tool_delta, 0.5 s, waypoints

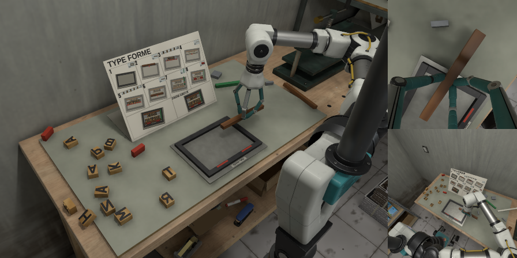R 235 771 942, 0 100 1, 63 0 -77, 13, tips 0 -22 199, 4 5 198, -8 5 197. Base. Camera 854, 4 67 74, 100 -5 0

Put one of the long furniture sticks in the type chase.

R400471502500499500487t500517495i499485497m499490499
